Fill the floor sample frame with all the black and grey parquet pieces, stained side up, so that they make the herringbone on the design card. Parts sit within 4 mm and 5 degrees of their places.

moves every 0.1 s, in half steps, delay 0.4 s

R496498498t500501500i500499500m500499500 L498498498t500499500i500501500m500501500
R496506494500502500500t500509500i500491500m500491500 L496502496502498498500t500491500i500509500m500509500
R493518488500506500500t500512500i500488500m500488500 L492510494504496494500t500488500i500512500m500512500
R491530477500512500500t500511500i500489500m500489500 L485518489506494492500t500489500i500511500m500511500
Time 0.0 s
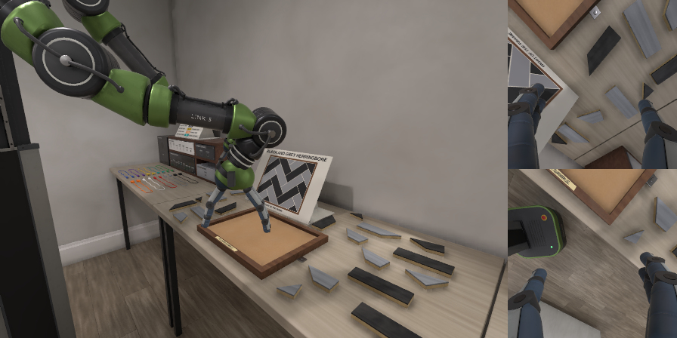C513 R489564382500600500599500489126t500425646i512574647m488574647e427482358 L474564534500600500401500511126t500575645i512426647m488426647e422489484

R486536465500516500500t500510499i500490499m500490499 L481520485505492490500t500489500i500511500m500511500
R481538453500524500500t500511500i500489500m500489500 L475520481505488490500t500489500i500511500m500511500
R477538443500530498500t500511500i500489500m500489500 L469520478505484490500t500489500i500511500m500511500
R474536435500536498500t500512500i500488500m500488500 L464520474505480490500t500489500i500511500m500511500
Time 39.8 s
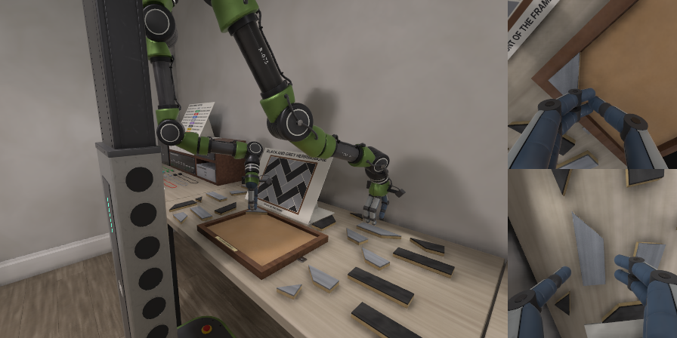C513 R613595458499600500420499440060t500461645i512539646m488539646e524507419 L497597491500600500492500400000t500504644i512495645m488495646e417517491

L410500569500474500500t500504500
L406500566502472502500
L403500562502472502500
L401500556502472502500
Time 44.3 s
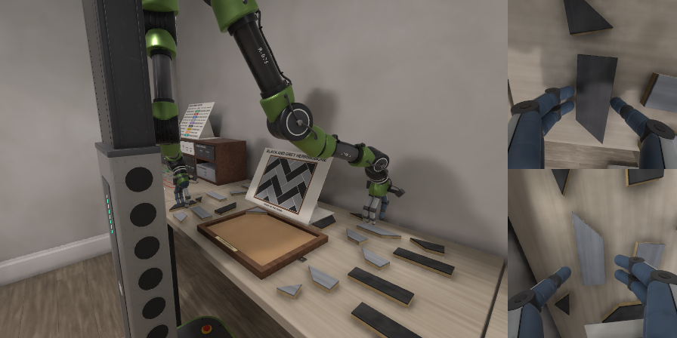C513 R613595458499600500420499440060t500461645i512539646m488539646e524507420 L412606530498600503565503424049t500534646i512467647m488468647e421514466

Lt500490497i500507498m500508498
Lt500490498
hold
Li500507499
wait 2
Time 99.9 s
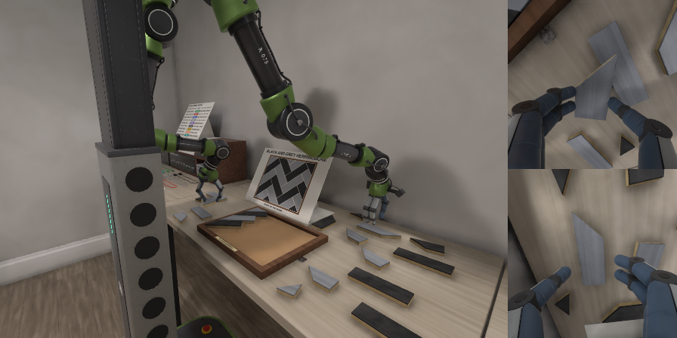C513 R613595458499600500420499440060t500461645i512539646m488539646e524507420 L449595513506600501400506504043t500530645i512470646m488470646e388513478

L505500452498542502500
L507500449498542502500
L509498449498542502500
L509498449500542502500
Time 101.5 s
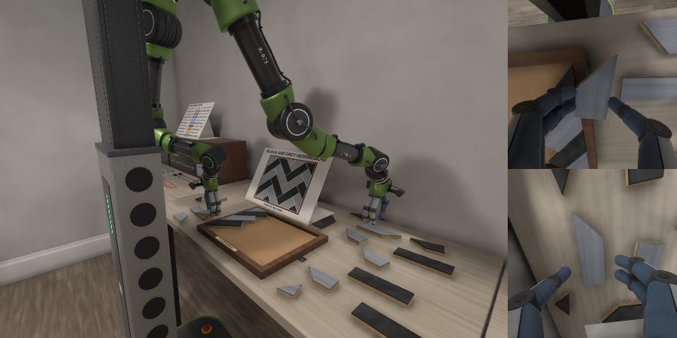C513 R613595458499600500420499440060t500461645i512539646m488539646e524507420 L456595478502600498454503589043t500530646i512470646m488470646e391513503

L523502449502540500500
L523502453504538500500
L522504461504532500500
L518506467502528500500
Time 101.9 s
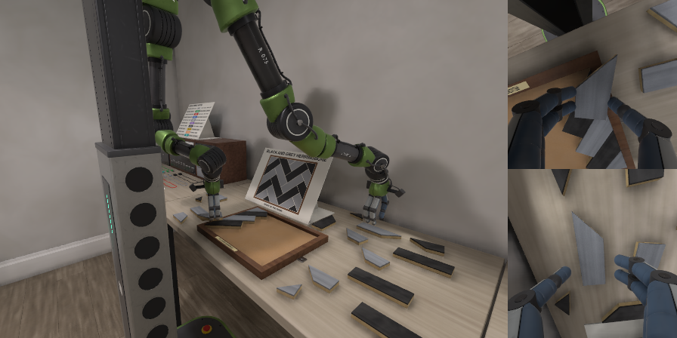C513 R613595458499600500420499440060t500461645i512539646m488539646e524507420 L461595468501600500478500598043t500530646i512470646m488470646e398515503

L513508477502520500500
L507508484500514500500
hold
hold
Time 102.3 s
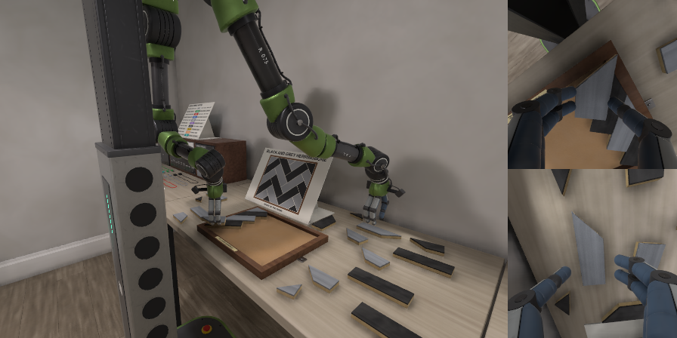C513 R613595458499600500420499440060t500461645i512539646m488539646e524507420 L465596460500600502501498600043t500530646i512470646m488470646e405516500

L498502500
hold
hold
hold
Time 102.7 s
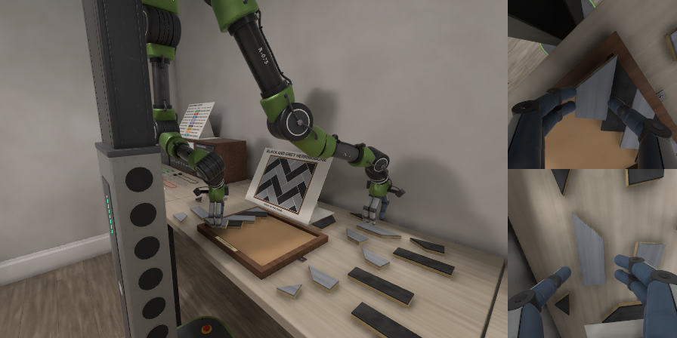C513 R613595458499600500420499440060t500461645i512539646m488539646e524507420 L467597457500600503509497600043t500530646i512470646m488470646e407517498

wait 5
L496502500502502500500
L496506500
L498510498
L498514498
L498512498
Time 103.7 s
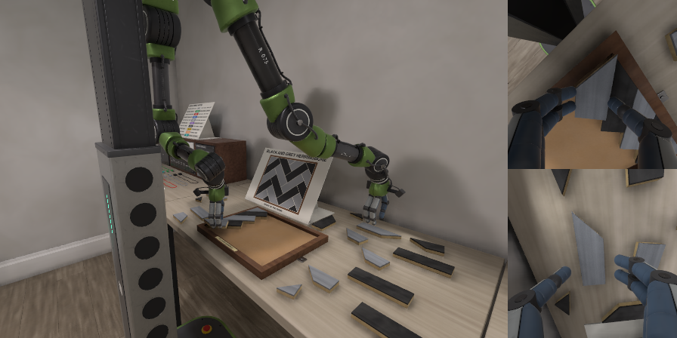C513 R613595458499600500420499440060t500461645i512539646m488539646e524507420 L467597458500600502509498600043t500530646i512470646m488470646e407517498

L498510500
L498506500
hold
hold
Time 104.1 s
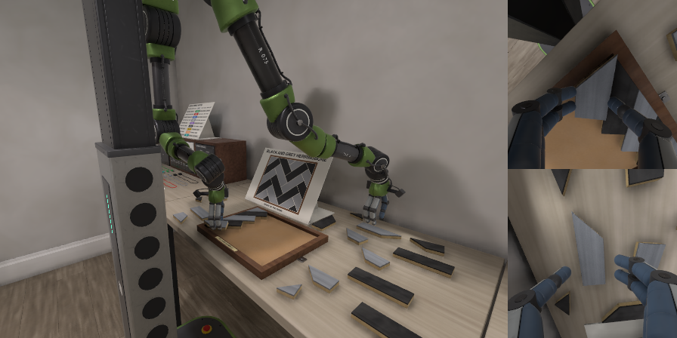C513 R613595458499600500420499440060t500461645i512539646m488539646e524507420 L466599457500600503510497599043t500530646i512470646m488470646e408517497

hold
Lt500496499i500503500m500504499
Lt500499500i500501500m500501500
Lt500502500i500498500m500498500
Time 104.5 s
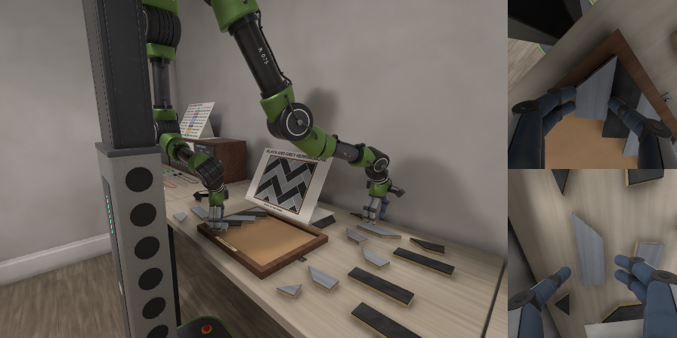C513 R613595458499600500420499440060t500461645i512539646m488539646e524507420 L466600458500600503510497599043t500530646i512470646m488470646e408517497

Lt500503500i500497500m500497500
Lt500504500i500496500m500496500
Lt500504500i500498500m500498500
hold
Lt500501500m500499500
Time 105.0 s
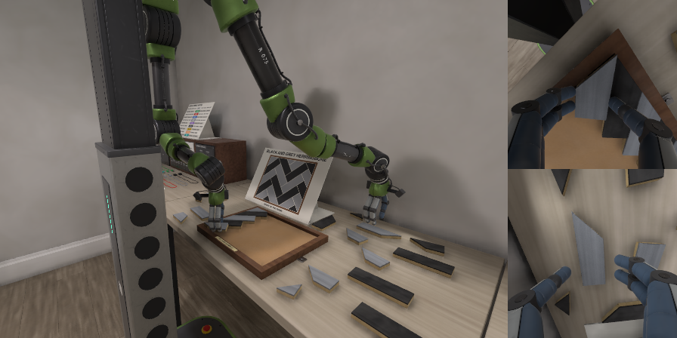C513 R613595458499600500420499440060t500461645i512539646m488539646e524507420 L466601457500600503510497599046t500532646i512468646m488469646e408517497

hold
Li500499500
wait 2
L498496500498500500500t500495500i500505500m500505500
L498492500494500500500i500505500
L496488502492500500500t500495500
L496484502492500500500t500495500i500505500m500505500
L496482504494496500500t500497499i500501500m500501500
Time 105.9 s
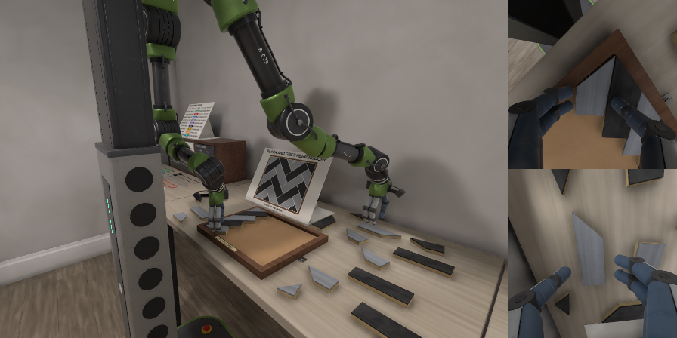C513 R613595458499600500420499440060t500461645i512539646m488539646e524507420 L466600457500600503510497599052t500535646i512466646m488466646e408517497

L498480508496492500500t500494499i500504500m500504500
L499484512498484500500t500498500i500501500m500501500
L499488516500478500500t500496499i500503499m500503499
L497494520500470500500t500502500i500501500m500501500
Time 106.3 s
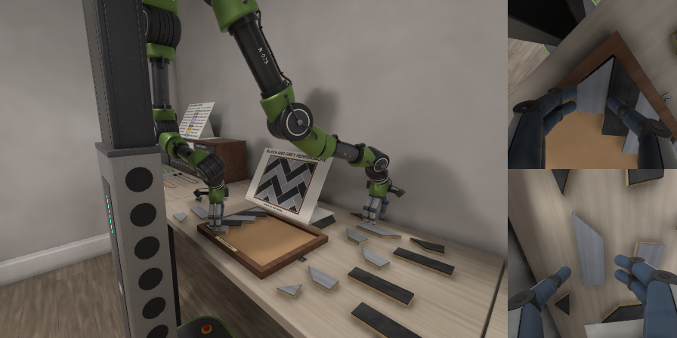C513 R613595458499600500420499440060t500461645i512539646m488539646e524507420 L466598458500600499510501600040t500529646i512471646m488471646e406516498

L496496526500464500500
L494498530500460500500t500502501
L494498532500458498500
L496500532500456498500
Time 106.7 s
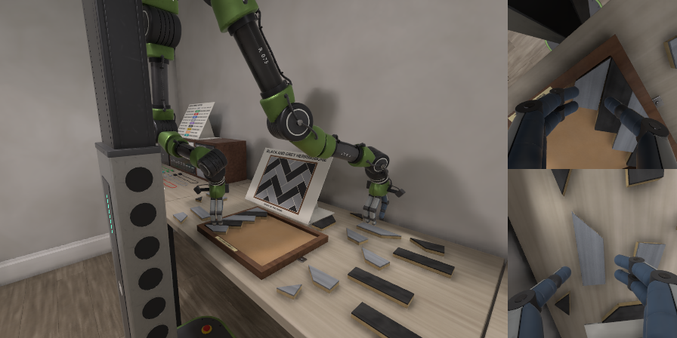C513 R613595458499600500420499440060t500461645i512539646m488539646e524507420 L466596460500600497502503600035t500526645i512473646m488473646e405516499

L496500532498454496500
L496500532498454496500
L494498532498454494500
L492500533498456494500
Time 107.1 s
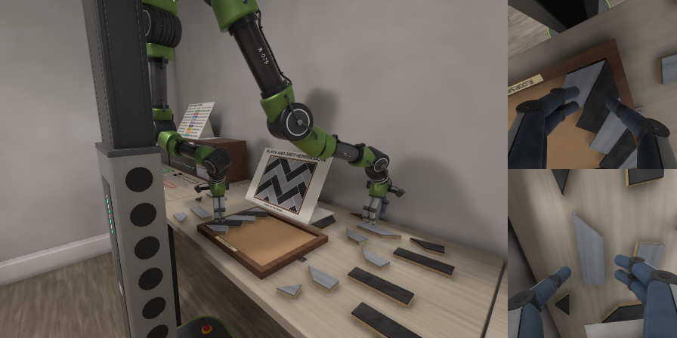C513 R613595458499600500420499440060t500461645i512539646m488539646e524507420 L466595465501600497475503597036t500527646i512474646m488474646e403516499

L490500533496456494500
L492500531496456494500
L492498531496456494500
L492498531498454494500
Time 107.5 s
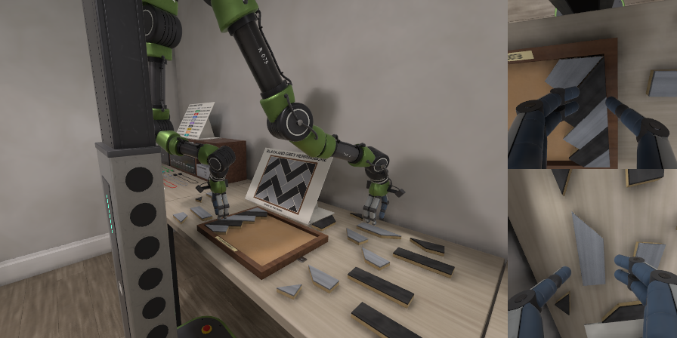C513 R613595458499600500420499440060t500461645i512539646m488539646e524507420 L465595470504600496452505588036t500527646i512474646m488474646e400516499

L492500533498454494500
L492500531498456496500
L490502533498456498500
L490500531498456498500
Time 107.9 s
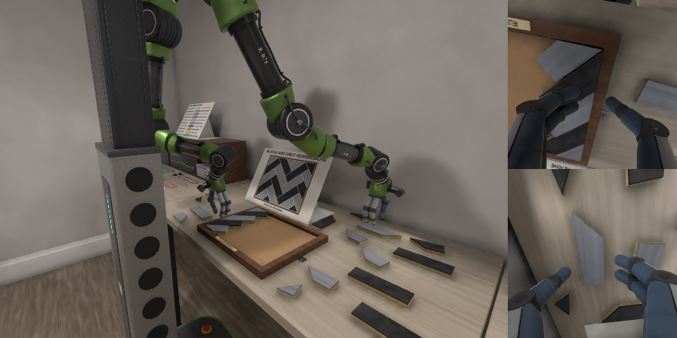C513 R613595458499600500420499440060t500461645i512539646m488539646e524507420 L464595477509599495428510569036t500527646i512474646m488474646e395515498

L490498531498454500500
L490498531498454500500
L490498531498456500500
L490498531498456500500
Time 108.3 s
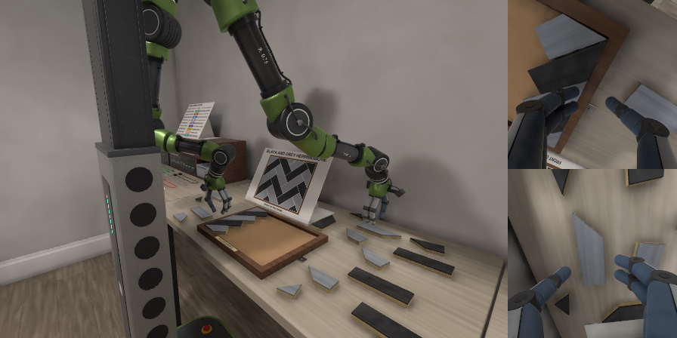C513 R613595458499600500420499440060t500461645i512539646m488539646e524507420 L463596483512599497412512546036t500527646i512474646m488474646e391514496

L490498529498456500500
L490498531500454500500
L490498531500454500500
L490500531500454498500
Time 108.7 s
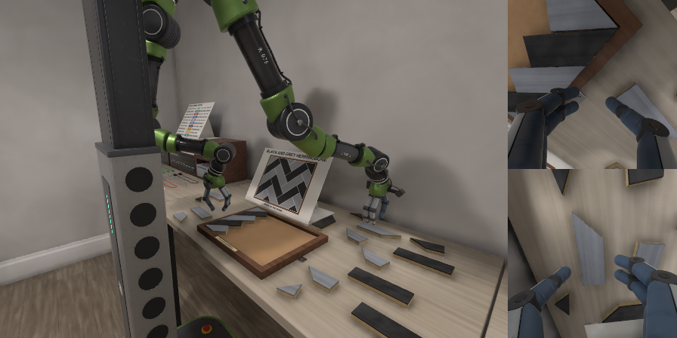C513 R613595458499600500420499440060t500461645i512539646m488539646e524507420 L462595488513599499403513523036t500527646i512474646m488474646e389514493

L490502529498456498500
L490502527498456498500
L488500527498456500500
L488498529500456500500
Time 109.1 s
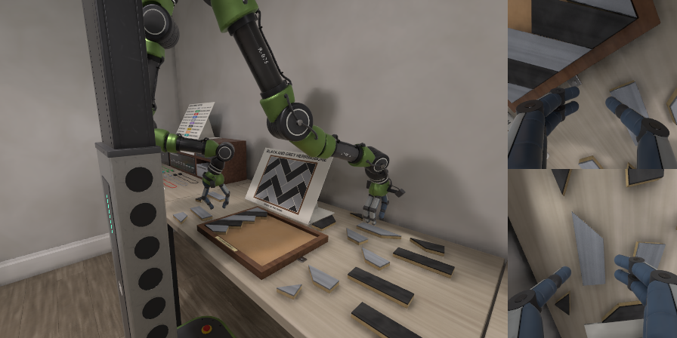C513 R613595458499600500420499440060t500461645i512539646m488539646e524507420 L460595494513599502401513491036t500527646i512474646m488474646e388513489

L490498531498456500500
L490498531498454500500
L488498531498454502500
L488500529498454502500
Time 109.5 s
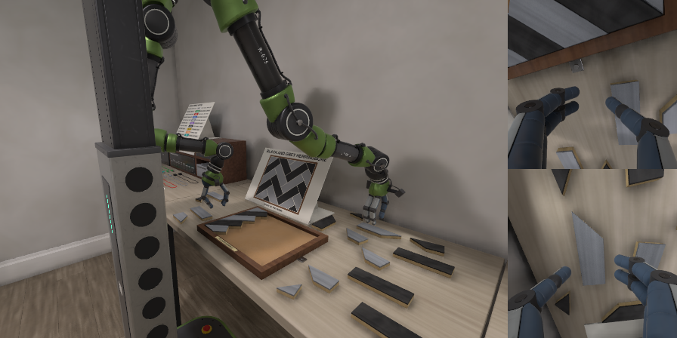C513 R613595458499600500420499440060t500461645i512539646m488539646e524507420 L458595499513599504407513465036t500527646i512474646m488474646e387513484

L488500527498458500500
L491500517498472500500
L492500508500486500500
hold
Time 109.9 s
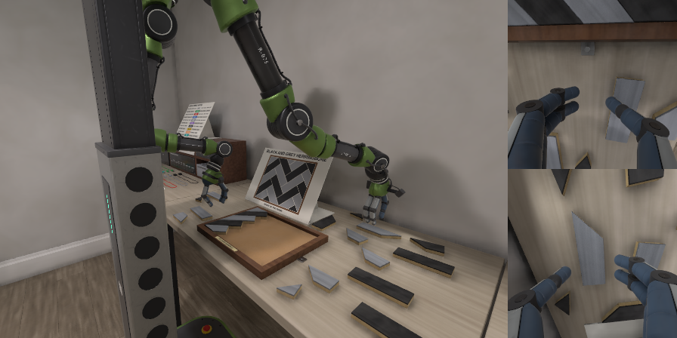C513 R613595458499600500420499440060t500461645i512539646m488539646e524507420 L456595505510599506421512440036t500527646i512474646m488474646e388513480

hold
hold
L494500508498486502500
L489498519496470502500
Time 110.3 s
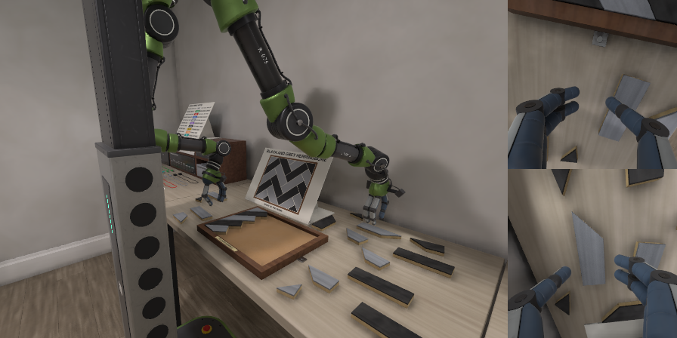C513 R613595458499600500420499440060t500461645i512539646m488539646e524507420 L455595508509599507432511428036t500527646i512474646m488474646e390513477

L488498527496458504500
L486498529496454504500
L488500529496454504500
L486500529496454504500
L486498529496456504500
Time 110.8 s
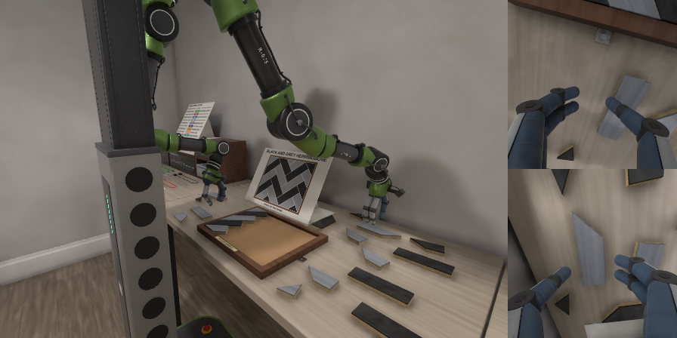C513 R613595458499600500420499440060t500461645i512539646m488539646e524507420 L454595509508599506437510423036t500527646i512474646m488474646e391513476

L484498529496456504500
L484500529496456502500
L482502527498454500500
L482500527500454500500
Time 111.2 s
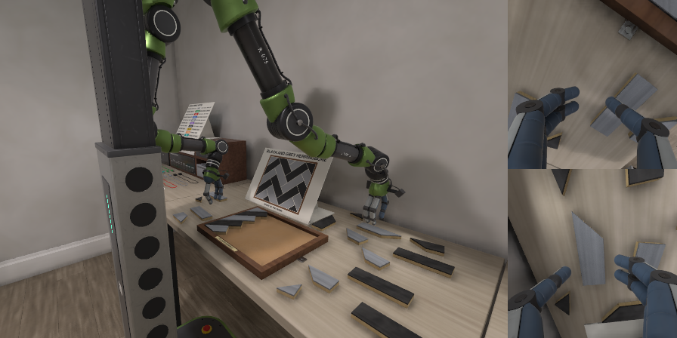C513 R613595458499600500420499440060t500461645i512539646m488539646e524507420 L453595513504600505458507409036t500527646i512474646m488474646e395513473

L481500525502454500500
L481498525500456500500
L481500525500456500500
L482498527500456500500
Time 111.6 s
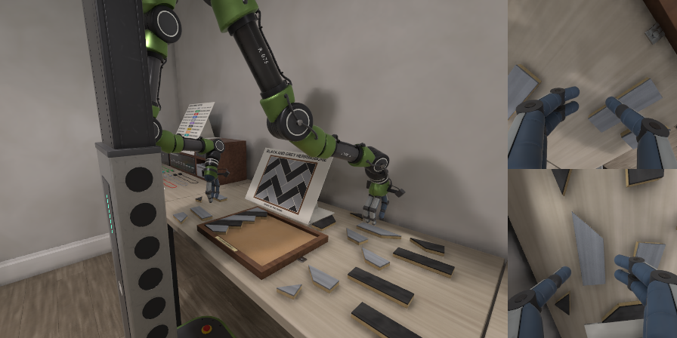C513 R613595458499600500420499440060t500461645i512539646m488539646e524507420 L450595519501600503488503401036t500527646i512474646m488474646e399514471

L482498527502456500500
L482498527502454500500
L479500525500454500500
L479500523500454498500
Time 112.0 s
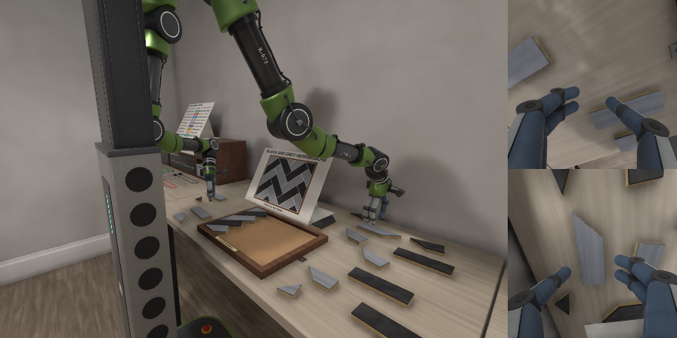C513 R613595458499600500420499440060t500461645i512539646m488539646e524507420 L447595524500600503516503401036t500527646i512474646m488474646e402514469

L479500523500456498500
L481498523502456500500
L481498525502456500500
L479500525500456500500
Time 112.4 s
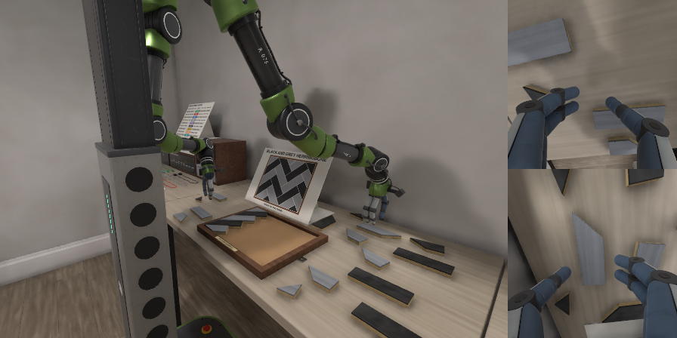C513 R613595458499600500420499440060t500461645i512539646m488539646e524507420 L444595529499600503543503410036t500527646i512474646m488474646e405514467

L478500527500454500500
L478500527500454500500
L475500525502456500500
L475500525502456500500
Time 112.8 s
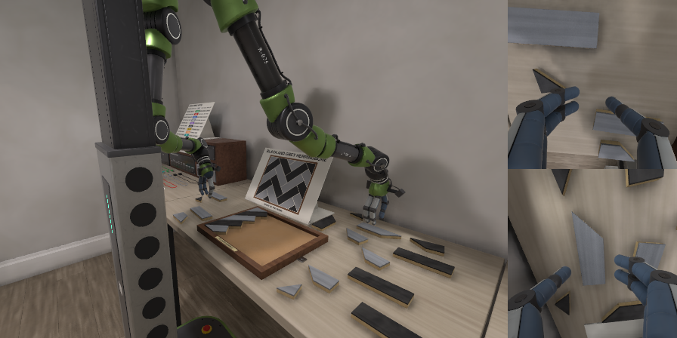C513 R613595458499600500420499440060t500461645i512539646m488539646e524507420 L441595533498600503563503423036t500527646i512474646m488474646e408514465

L475498524500456500500
L475498525500454500500
L475500525500454500500
L475500525500456500500
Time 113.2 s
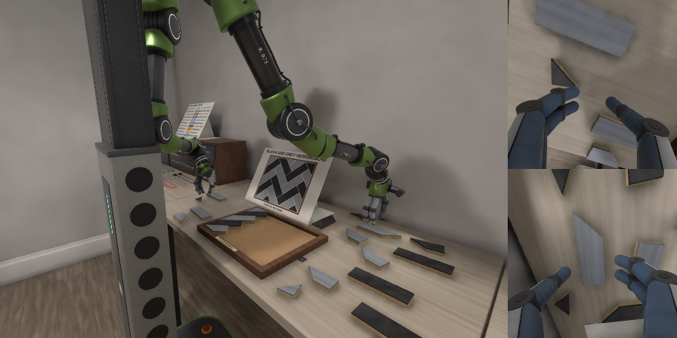C513 R613595458499600500420499440060t500461645i512539646m488539646e524507420 L437595538498600502584503446036t500527646i512474646m488474646e411514465

L477500525500456500500
L477502523502458500500
L477506521502458500500
L479512515500464500500
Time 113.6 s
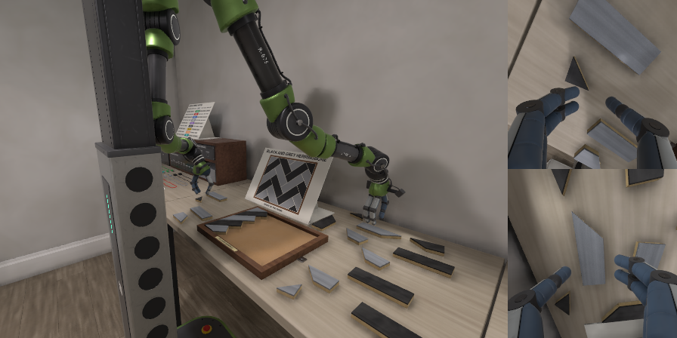C513 R613595458499600500420499440060t500461645i512539646m488539646e524507420 L433595542498600501595503468036t500527646i512474646m488474646e413514465

L481516513500470500500
L487518511500480500500
L490518509502486500500
L494514504
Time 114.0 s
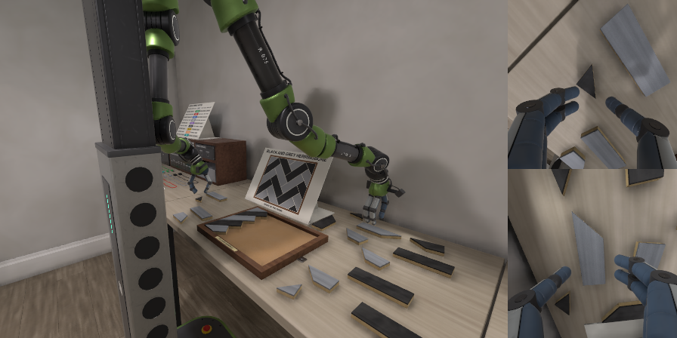C513 R613595458499600500420499440060t500461645i512539646m488539646e524507420 L429595547497600501600503495036t500527646i512474646m488474646e415514465

L498510500
L500504500500498500500
hold
hold
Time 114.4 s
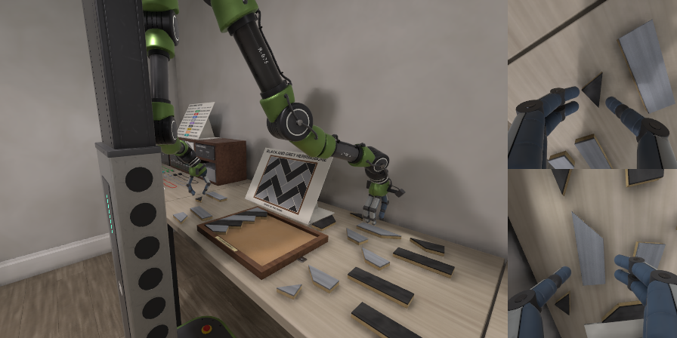C513 R613595458499600500420499440060t500461645i512539646m488539646e524507420 L426599549498600500599502513036t500527646i512474646m488474646e416514466

hold
L498506500
L500512500
L500522500500502500500
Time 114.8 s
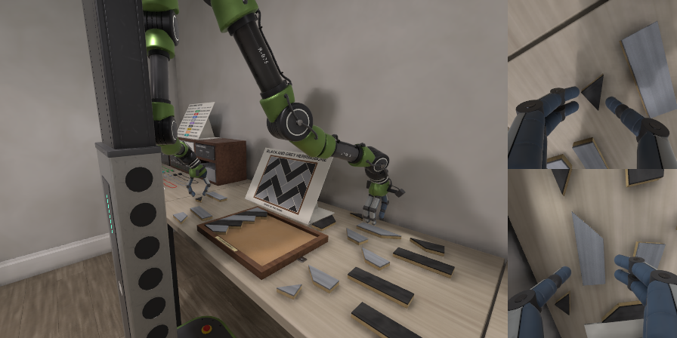C513 R613595458499600500420499440060t500461645i512539646m488539646e524507420 L426600549497600500599503515036t500527646i512474646m488474646e416514466

L502526500
L500526500
L500520498
hold
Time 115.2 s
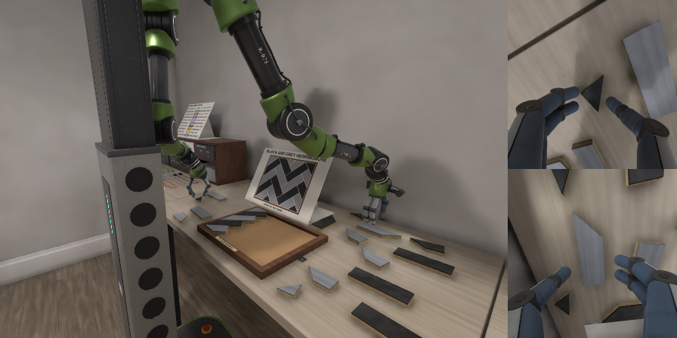C513 R613595458499600500420499440060t500461645i512539646m488539646e524507420 L427601549497600500599503515036t500527646i512474646m488474646e416514467

hold
L498500500
hold
hold
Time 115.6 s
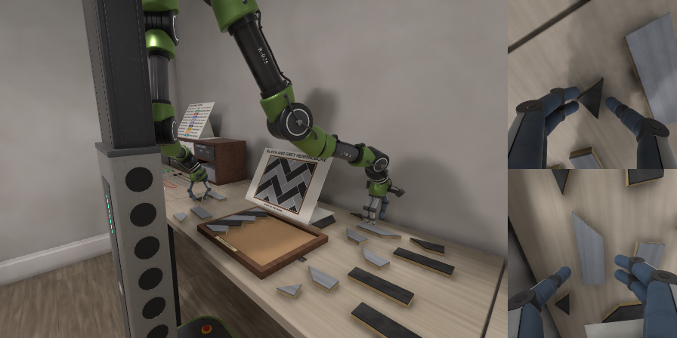C513 R613595458499600500420499440060t500461645i512539646m488539646e524507420 L427606550497600500599503514036t500527646i512474646m488474646e416515468

Lt500495500i500504500m500504500
hold
Lt500495500i500504500m500504500
Lt500495500i500504500m500504500
Lt500495500i500504500m500504500
Lt500495500i500504500m500504500
Lt500499500i500504500m500504500
